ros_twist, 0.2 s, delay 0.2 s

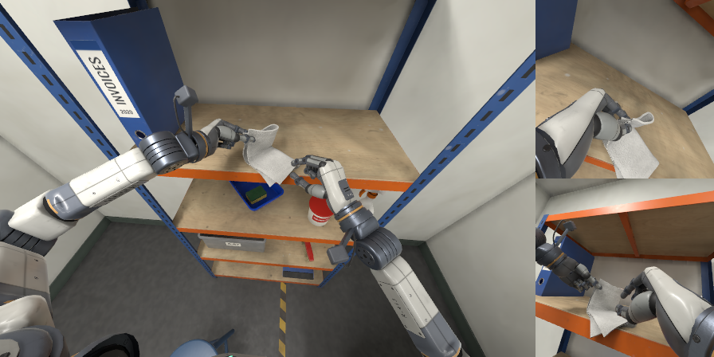R 425 -35 1363, 61 71 -35, 50 0 87, 5, tips 15 32 125, 15 61 126, 6 44 74, -10 40 66, -21 39 60. L 520 90 1386, 38 -83 -41, -89 -45 8, 0, tips 12 -39 125, 16 -55 126, 7 -44 65, -10 -42 58, -21 -41 53. Camera 119 7 1665, 67 6 -74, 8 -100 0

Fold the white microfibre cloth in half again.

right_twist: {linear: {x: 0.000, y: 0.000, z: 0.000}, angular: {x: 0.00, y: 0.00, z: 0.00}}
right_gripper: {position: 0.005}
right_thumb: {thumb_x: 0.000, thumb_y: 0.000, thumb_z: 0.000}
right_index: {index_x: 0.000, index_y: 0.000, index_z: 0.000}
right_middle: {middle_x: 0.000, middle_y: 0.000, middle_z: 0.000}
right_ring: {ring_x: 0.000, ring_y: 0.000, ring_z: 0.000}
right_little: {little_x: 0.000, little_y: 0.000, little_z: 0.000}
left_twist: {linear: {x: 0.003, y: 0.001, z: 0.001}, angular: {x: -0.02, y: 0.02, z: 0.03}}
left_gripper: {position: 0.000}
left_thumb: {thumb_x: 0.000, thumb_y: 0.000, thumb_z: 0.000}
left_index: {index_x: 0.000, index_y: 0.000, index_z: 0.000}
left_middle: {middle_x: 0.000, middle_y: 0.000, middle_z: 0.000}
left_ring: {ring_x: 0.000, ring_y: 0.000, ring_z: 0.000}
left_little: {little_x: 0.000, little_y: 0.000, little_z: 0.000}
